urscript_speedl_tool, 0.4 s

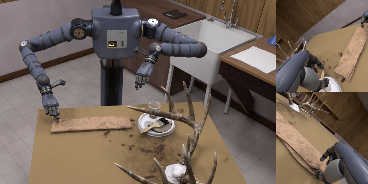R -361 1117 1368, 19 91 -37, 42 -42 -80, 16, tips 15 25 124, 15 69 125, 7 43 74, -10 41 66, -22 39 59. L 66 956 1472, -11 97 -23, 41 26 88, 16, tips 15 -25 124, 15 -69 125, 6 -43 74, -10 -40 66, -21 -39 59. Camera 2068, 4 56 83, 100 -6 0

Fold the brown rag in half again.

speedl(in_tool([-0.008, 0.009, -0.049, 0.12, 0.12, -0.28]), a=5) # right
rq_move(180) # right
set_thumb([0.000, -0.023, 0.000]) # right
set_index([0.000, 0.022, 0.000]) # right
set_middle([0.000, 0.000, 0.000]) # right
set_ring([0.000, 0.000, 0.000]) # right
set_little([0.000, 0.000, 0.000]) # right
speedl(in_tool([0.000, 0.000, 0.000, 0.00, 0.00, 0.00]), a=5) # left
rq_move(213) # left
set_thumb([0.000, 0.000, 0.000]) # left
set_index([0.000, 0.000, 0.000]) # left
set_middle([0.000, 0.000, 0.000]) # left
set_ring([0.000, 0.000, 0.000]) # left
set_little([0.000, 0.000, 0.000]) # left
